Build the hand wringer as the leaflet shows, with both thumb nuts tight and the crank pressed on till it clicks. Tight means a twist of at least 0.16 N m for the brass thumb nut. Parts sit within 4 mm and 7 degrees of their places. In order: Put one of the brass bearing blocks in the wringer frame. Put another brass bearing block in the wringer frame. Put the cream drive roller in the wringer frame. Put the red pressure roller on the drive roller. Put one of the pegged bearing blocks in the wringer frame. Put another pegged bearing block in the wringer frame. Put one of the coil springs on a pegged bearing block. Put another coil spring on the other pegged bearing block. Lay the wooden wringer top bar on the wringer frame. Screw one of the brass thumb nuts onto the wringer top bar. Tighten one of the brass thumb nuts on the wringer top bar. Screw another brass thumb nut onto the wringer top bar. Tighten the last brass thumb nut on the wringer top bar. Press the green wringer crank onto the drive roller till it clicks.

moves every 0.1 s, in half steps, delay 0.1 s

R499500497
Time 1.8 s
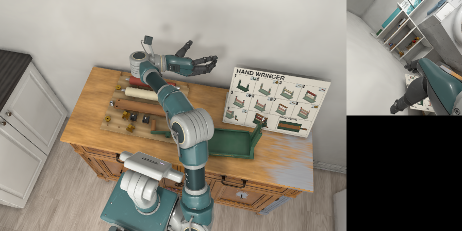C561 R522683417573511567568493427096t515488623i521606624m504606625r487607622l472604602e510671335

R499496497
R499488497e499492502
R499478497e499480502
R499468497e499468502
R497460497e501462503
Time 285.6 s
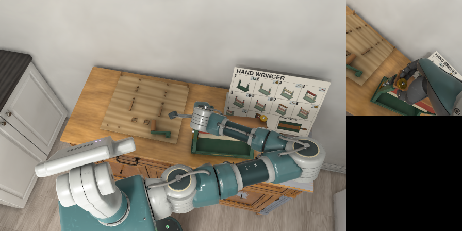C561 R521749384501600499496501600032t514523624i524570625m506570625r490541561l478540555e585676309

R498498499501424504500l501499504
R498498499499428504500
R499498502499430504500r500500501l500500501
R497500501501430503500
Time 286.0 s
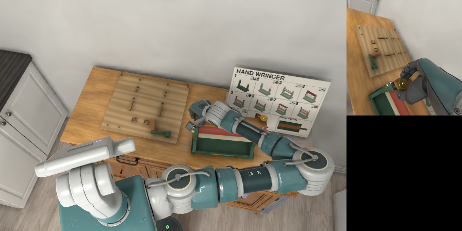C561 R521748384500600499446501584032t514523624i524570625m506570625r490540565l479539559e585673305

R496500499501430503500e500510515
R497500497501424503500
R497498497501416503500
R497498497499408502500
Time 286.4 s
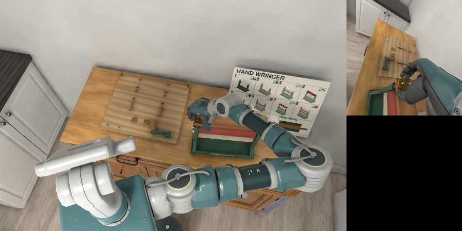C561 R521749384499600500412500548032t514523624i524570625m506570625r490540566l479539560e584676310

R496498499499396502500
R496498499499384502500
R497498497501380503500
R497500495499378502500
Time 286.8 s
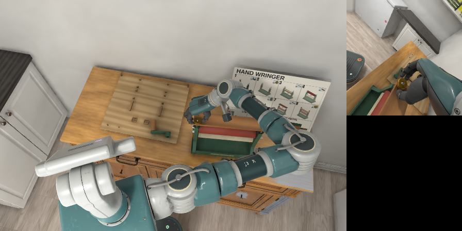C561 R521749384499600500402499478032t514523624i524570625m506570625r490540566l479539560e580679327

R497500495500378500500
R499500496500378500500e450514589
R499498496501380498500
R501498496501380498500
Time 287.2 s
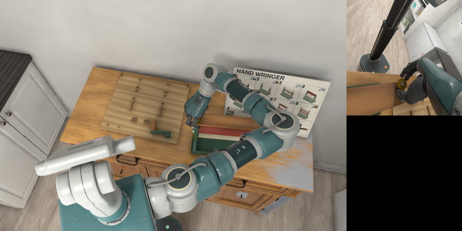C561 R520749384498600500450499413032t514523624i524570625m506570625r490540566l479539560e571682343

R501500496501380498500
R501500496501378498500e463498545
R501500498501378498500
R499498497501392498500
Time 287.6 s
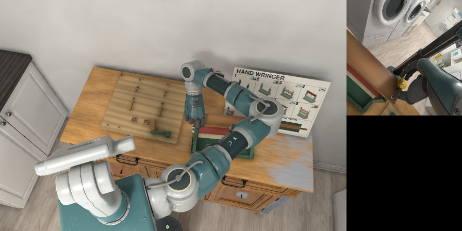C561 R520749384498600500531500405032t514523624i524570625m506570625r490540566l479539560e564682352

R499500497501434498500
hold
R501500498
hold
